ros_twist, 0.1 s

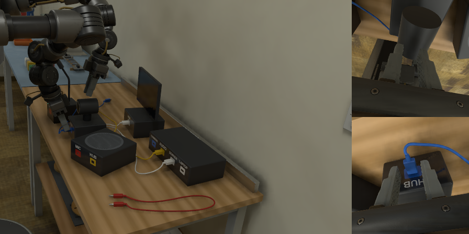R 359 8 60, 33 9 -94, -24 97 0, 31. L 440 38 186, -30 -8 -95, 25 -97 0, 22. Base. Camera 412 -1244 635, 26 89 -38, 96 -24 12

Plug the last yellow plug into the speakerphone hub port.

right_twist: {linear: {x: -0.041, y: 0.006, z: 0.171}, angular: {x: 0.51, y: 0.23, z: -1.07}}
right_gripper: {position: 0.031}
left_twist: {linear: {x: -0.029, y: 0.219, z: 0.077}, angular: {x: -0.10, y: -0.18, z: -0.40}}
left_gripper: {position: 0.022}
cmd_vel: {linear: {x: 0.000, y: 0.000}, angular: {z: 0.00}}
